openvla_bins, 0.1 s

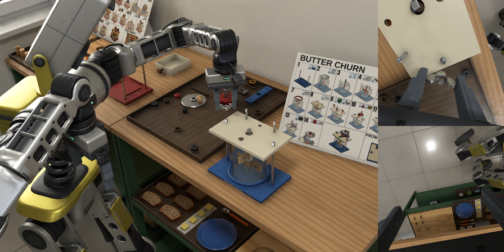R -212 100 988, 7 81 58, -71 -37 60, 110. L 112 -64 1367, 7 81 58, -99 12 -5, 39. Base. Camera 970, -7 -81 -58

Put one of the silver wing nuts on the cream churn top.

128 128 128 128 128 128 255 128 132 128 128 127 127 76 128 128 128
